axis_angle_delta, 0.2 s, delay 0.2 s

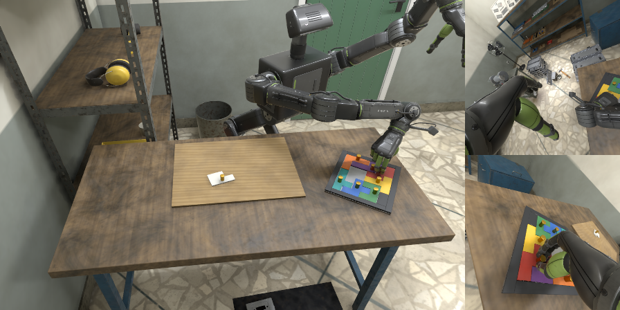R 548 -13 878, 3 -5 -100, 20 -98 6, 5, tips 14 37 124, 23 58 125, 6 58 125, -10 43 56, -22 42 51. L 533 151 1264, 0 -1 -100, -100 0 0, 96, tips 15 12 123, 21 -106 124, 4 -106 125, -13 -107 122, -28 -104 102. Base. Camera 989 -946 1687, -64 41 -64, 54 84 -1

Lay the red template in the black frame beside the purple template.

right position: 0.0 0.1 -0.1; rotation: -0.77 0.20 0.61 0.2; gripper: 1.3; thumb: 0.0 -0.5 0.0; index: 0.1 0.4 0.0; middle: 0.0 0.4 0.0; ring: 0.0 0.0 0.0; little: 0.0 0.0 0.0
left position: 0.0 0.0 0.0
base: 0.0 0.0 0.0
